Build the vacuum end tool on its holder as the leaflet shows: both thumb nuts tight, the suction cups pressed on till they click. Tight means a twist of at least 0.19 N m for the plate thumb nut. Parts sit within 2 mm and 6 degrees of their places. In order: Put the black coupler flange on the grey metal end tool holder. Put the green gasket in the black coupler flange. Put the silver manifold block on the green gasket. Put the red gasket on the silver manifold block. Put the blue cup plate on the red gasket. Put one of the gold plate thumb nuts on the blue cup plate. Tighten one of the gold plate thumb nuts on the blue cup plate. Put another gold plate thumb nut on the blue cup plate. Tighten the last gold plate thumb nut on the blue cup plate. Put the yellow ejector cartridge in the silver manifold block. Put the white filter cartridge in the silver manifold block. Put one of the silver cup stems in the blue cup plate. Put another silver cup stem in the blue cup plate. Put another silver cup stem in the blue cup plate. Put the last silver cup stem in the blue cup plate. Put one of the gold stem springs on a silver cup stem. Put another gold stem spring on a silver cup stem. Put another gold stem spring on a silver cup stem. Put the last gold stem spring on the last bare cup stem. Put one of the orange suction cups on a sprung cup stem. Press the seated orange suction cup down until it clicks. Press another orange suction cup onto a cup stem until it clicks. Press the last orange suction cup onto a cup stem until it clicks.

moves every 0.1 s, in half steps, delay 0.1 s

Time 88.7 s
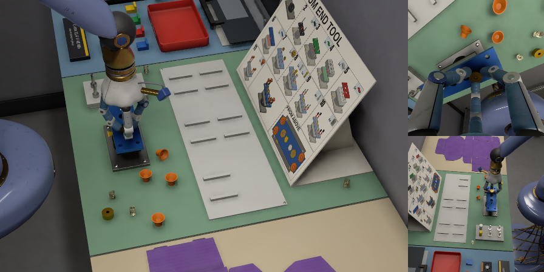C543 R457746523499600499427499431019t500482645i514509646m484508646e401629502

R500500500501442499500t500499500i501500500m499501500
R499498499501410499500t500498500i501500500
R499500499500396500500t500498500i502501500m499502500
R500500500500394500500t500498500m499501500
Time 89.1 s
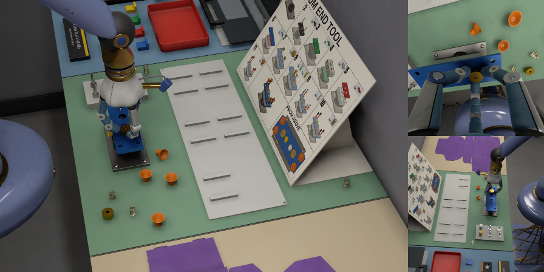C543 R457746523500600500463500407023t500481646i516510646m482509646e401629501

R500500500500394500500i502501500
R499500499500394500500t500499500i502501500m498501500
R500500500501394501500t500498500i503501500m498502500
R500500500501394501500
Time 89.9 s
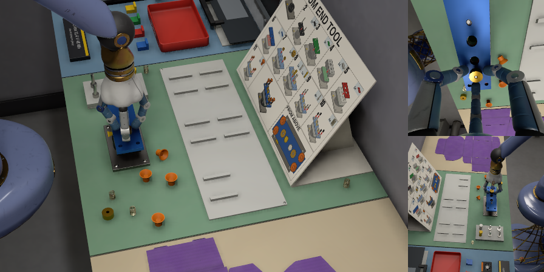C543 R458746523500600500595500469031t500476646i520511646m479512647e402629499

R501498501500394500500
R500500500500396500500
R501500499501394501500e506502484
R500500497501394501500
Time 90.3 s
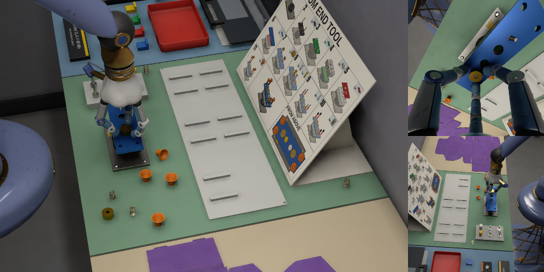C543 R458746523500600500587500549031t500476647i520511646m479512647e402629498

R499500499500394500500
R499500501500396500500
R500500500500394500500
R500500500500394500500
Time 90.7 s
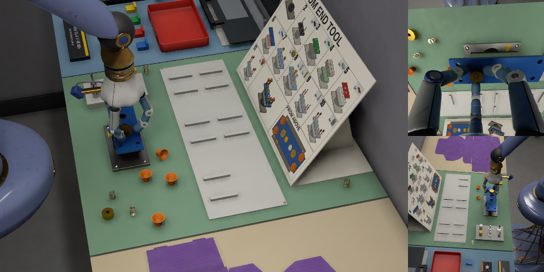C543 R458746523499600500523500597031t500476647i520511646m479512647e404630495

R500498500500394500500
R500498500501394501500e508504480
R500500500501394501500
R501502499501394499500
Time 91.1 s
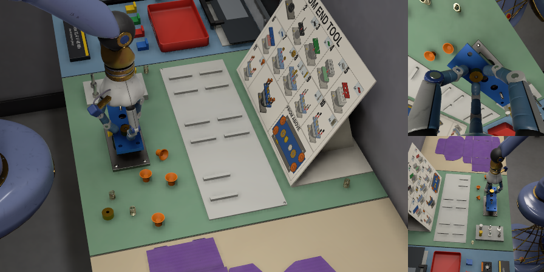C543 R457746523498600500444499583031t500476647i520511646m479512647e405630492

R500500500501394499500
R500500500500402500500
R500500500500440500500
hold
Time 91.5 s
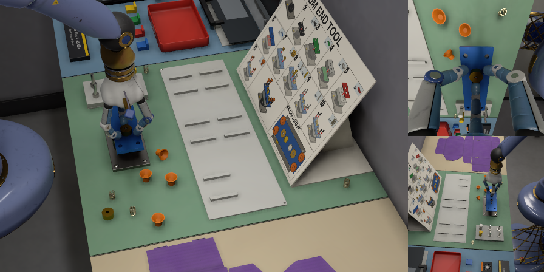C543 R457746523499600500402499519031t500476647i520511646m479512647e407631487

R499500499500498500500
Rt500503500i499499501m502499500
Rt500505500i497498501m504498500
Rt500505500i496498500m504498500
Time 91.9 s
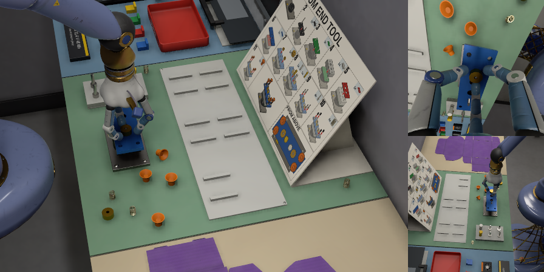C543 R457746523499600500400499510030t500477647i520511647m480511647e407631487

Rt500505500i495497500m504498500
Rt500501499i498499499m501499499
Rt500504498i494497497m506497497
Rt500508496i490495495m510494495
Rt500509496i489494494m512493494
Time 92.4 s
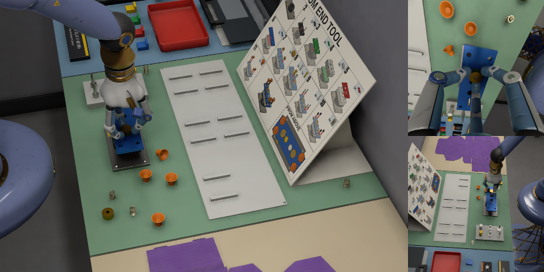C543 R457746523499600499400499510021t500482646i516509646m483510646e407631487

R500498500500508500500
R500498500500546500500
R501498501500588500500t500508496i489495494m512493494
R501498501500606500500t500509496i488494494m512492493
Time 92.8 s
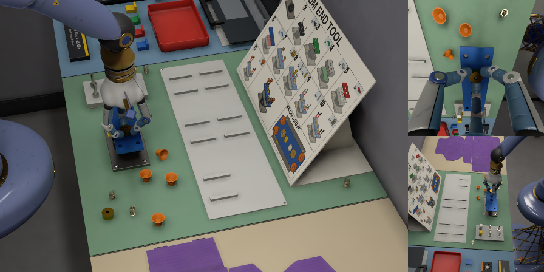C543 R457746523499600500406499534019t500483646i515508646m484510646e406631488

R501496501500608500500t500510496i486494493m514491493
R500496500500608500500t500511495i485493492m514490492
R500498500497608500500
R500498500499608501500
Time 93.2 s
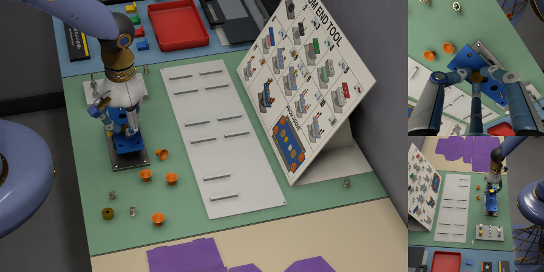C543 R458746523499600501463499593018t500484646i515508646m485510646e404630492

R501496501500608500500
R500496500500608500500
R501496499500608500500
R501498499499608501500
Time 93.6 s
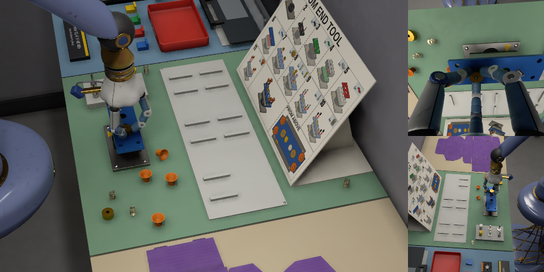C543 R458746523499600501553500585018t500484646i515508646m485510646e403629496

R501498499499608501500i484494492m514489492
R501498499499608499500
R501498499499608499500
R501498499500610500500
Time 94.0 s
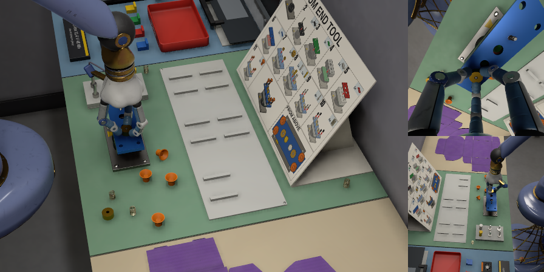C543 R458746523500600500596500528018t500484646i515507646m485509646e403629498

R501498499500608500500
R501496499500608500500
R500496497500608500500e497498500
R500498497499608499500i484496492
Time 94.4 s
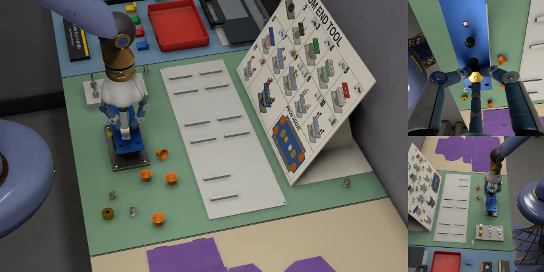C543 R458746523500600501579500439018t500483646i515507646m485509646e402629500

R500498497499608499500
R500496497500608500500
R500496497500610500500
R499496499499610501500
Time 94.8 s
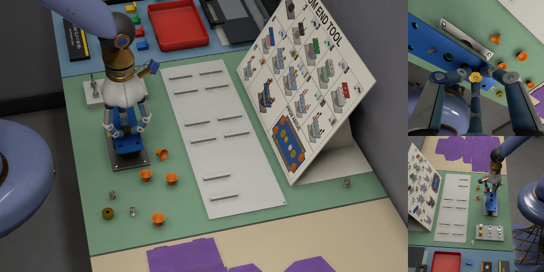C543 R458746523500600500518500402018t500483646i514508645m484508646e402629501

R499498499499608501500
R500498500499608499500
R500498500499602499500
R500498500500562500500i486494493m515490491
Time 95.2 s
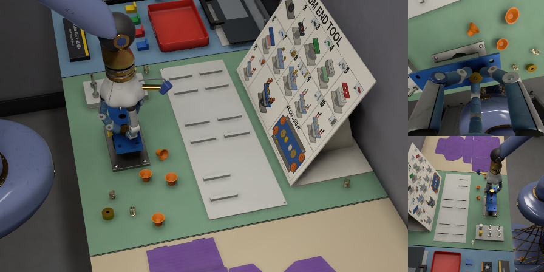C543 R458746523500600499439499420018t500483646i514508645m484508646e401629502

R500498500500520500500
hold
hold
R500498500500490500500t500508496i489496495m512492493
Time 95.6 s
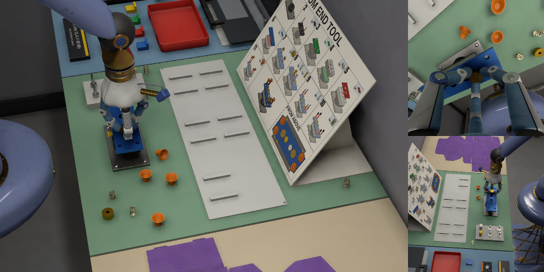C543 R457746523499600499426499433018t500483646i514508646m484508646e401629503

R501498501500474500500t500503499i496498499m504497498
R499500501500442500500t500499500i501500500m500501500
R497500500500410500500i502500500m500501500
R497500500500396500500t500498500m499501500
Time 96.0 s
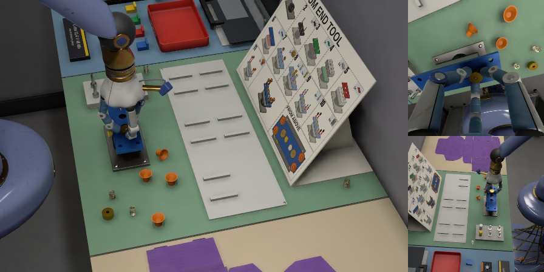C543 R458746523500600499452499412021t500482646i515509646m482509647e401629502

R500500500501394501500t500498500i502501500m498502500
R500500500501394501500t500497500i503502500m497502500
R500500500501392499500
R500498500501394499500e502500486
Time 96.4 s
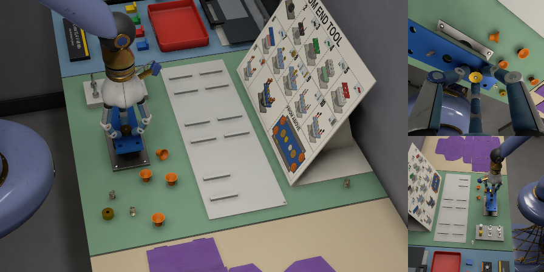C543 R458746523500600500532500405027t500479646i517511646m480510647e402629501

R500498500500394500500t500499500i502501500
R501500499500394500500t500499500m500501500
R500500500501396501500t500499500i502500500
R500498500501394501500t500499500
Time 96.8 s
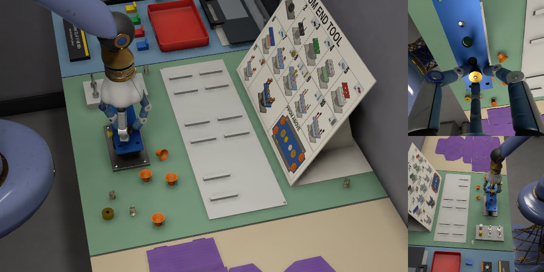C543 R458746523500600500591500458030t500477646i520512646m479511647e402629499

R500500500500394500500t500499500
R500500500500394500500
R499500501500394500500
R500500500500394500500
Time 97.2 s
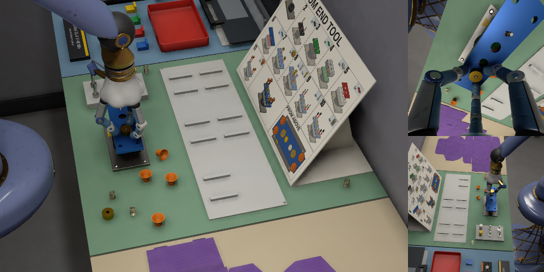C543 R458746523500600501588500548031t500476646i521511646m479512647e403629497

R500500500500396500500
R501498499501394501500
R500498497501392501500
R499500499500394500500
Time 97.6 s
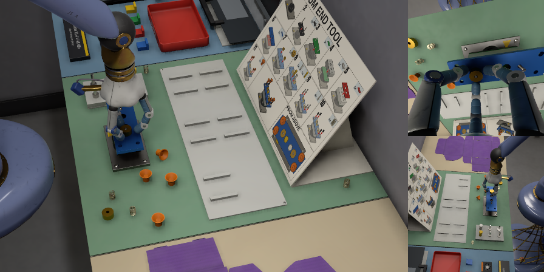C543 R458746523499600501524499597031t500476646i521511646m479512647e404630495

R500500500500394500500e505504483
R500498500500394500500
R500500500500394500500
R499500501500394500500
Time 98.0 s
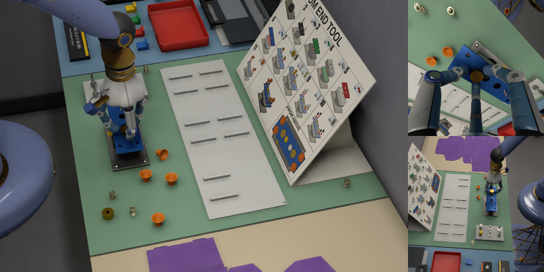C543 R458746523499600500454499589031t500476646i521511646m479512647e404630492

R500500500503404500500
R500500500501438499500
R500500500500480500500
hold
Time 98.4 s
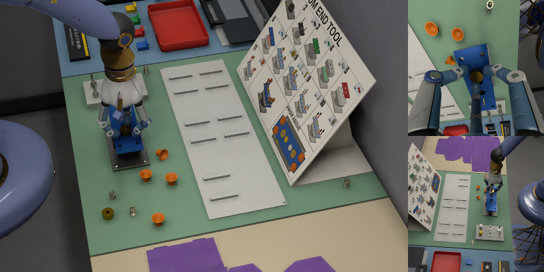C543 R457746523499600500413499550031t500476646i521511646m479512647e405631490

Rt500502500i498499500m503498500
Rt500505500i496498500m505497500
hold
Rt500505500i496498500m505497500
